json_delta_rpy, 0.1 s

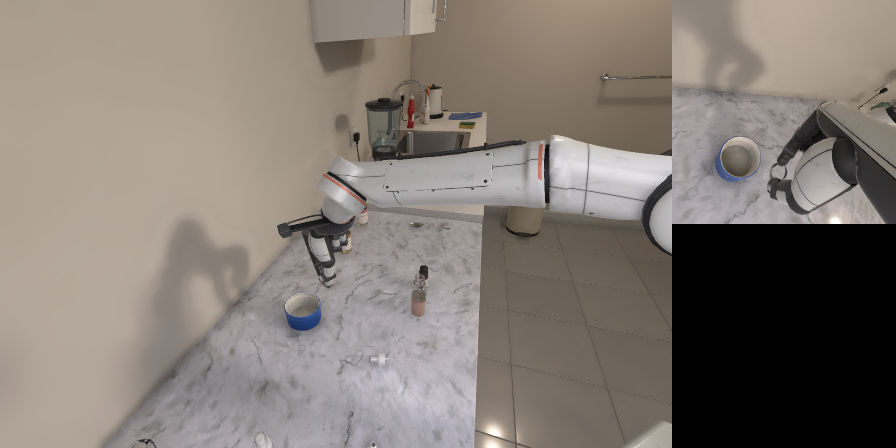R 664 366 137, -2 -3 -100, 100 0 -2, 11, tips 22 43 176, 22 87 179, 10 64 89, -14 61 79, -31 59 72. Camera 72 555 612, 81 -32 -49, -40 -92 -7

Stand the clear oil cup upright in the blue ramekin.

{"arm": {"position": {"x": 5.5, "y": 12.9, "z": -8.9}, "rotation": {"roll": 3.8, "pitch": -0.2, "yaw": 0.8}, "grip": 0.00}}
